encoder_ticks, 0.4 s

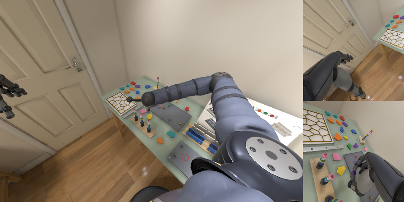R joints 84 53 -103 116 42 -86 107, 521 -259 154, 0 0 -100, 81 -58 0, 4, tips 18 33 106, 19 59 108, 7 45 64, -10 43 57, -22 42 52. L joints 76 36 -35 106 55 -115 42, 549 217 438, 0 0 -100, -100 0 0, 96, tips 15 12 123, 21 -106 124, 4 -106 125, -13 -107 122, -28 -104 102. Torso joints 752. Base. Head -31 44. Camera 121 -42 668, 62 -37 -69, -51 -86 0
3009,2646,876,3373,2531,1075,3266,4,18,33,106,19,59,108,7,45,64,-10,43,57,-22,42,52,2918,2463,1648,3257,2671,741,2530,96,15,12,123,21,-106,124,4,-106,125,-13,-107,122,-28,-104,102,752,0,0,2048,1697,2543

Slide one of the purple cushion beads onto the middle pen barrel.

3030,2550,900,3365,2579,1001,3309,0,18,36,105,18,55,106,7,45,65,-10,43,57,-21,42,52,2921,2461,1647,3255,2671,739,2530,96,15,12,123,21,-106,124,4,-106,125,-13,-107,122,-28,-104,102,750,0,0,2048,1699,2544
